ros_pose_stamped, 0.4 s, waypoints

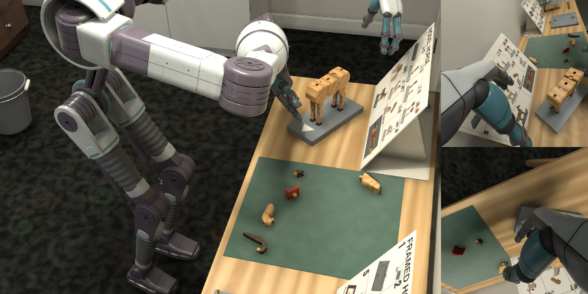R 559 56 135, 72 -62 -30, -3 41 -91, 41, tips 21 15 154, 21 100 155, 9 54 93. L 715 337 248, -20 -10 -97, -66 75 6, 119, tips 21 14 152, 30 -130 154, 6 -130 154. Camera 1038 -1330 1290, -35 66 -66, 91 41 -7
right_pose: {position: {x: 0.5587, y: 0.0558, z: 0.1353}, orientation: {x: -0.224, y: 0.776, z: -0.494, w: 0.323}}
right_gripper: {position: 0.0412}
right_thumb: {thumb_x: 0.0210, thumb_y: 0.0154, thumb_z: 0.1536}
right_index: {index_x: 0.0210, index_y: 0.0999, index_z: 0.1547}
right_middle: {middle_x: 0.0088, middle_y: 0.0541, middle_z: 0.0926}
left_pose: {position: {x: 0.7150, y: 0.3370, z: 0.2484}, orientation: {x: 0.353, y: -0.929, z: 0.012, w: 0.114}}
left_gripper: {position: 0.1190}
left_thumb: {thumb_x: 0.0214, thumb_y: 0.0136, thumb_z: 0.1519}
left_index: {index_x: 0.0299, index_y: -0.1296, index_z: 0.1536}
left_middle: {middle_x: 0.0058, middle_y: -0.1301, middle_z: 0.1545}

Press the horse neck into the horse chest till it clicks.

right_pose: {position: {x: 0.6287, y: -0.0388, z: 0.1178}, orientation: {x: -0.089, y: 0.888, z: -0.391, w: 0.223}}
right_gripper: {position: 0.0413}
right_thumb: {thumb_x: 0.0210, thumb_y: 0.0150, thumb_z: 0.1536}
right_index: {index_x: 0.0211, index_y: 0.1001, index_z: 0.1547}
right_middle: {middle_x: 0.0088, middle_y: 0.0545, middle_z: 0.0922}
left_pose: {position: {x: 0.7151, y: 0.3363, z: 0.2487}, orientation: {x: 0.353, y: -0.929, z: 0.011, w: 0.115}}
left_thumb: {thumb_x: 0.0214, thumb_y: 0.0135, thumb_z: 0.1519}
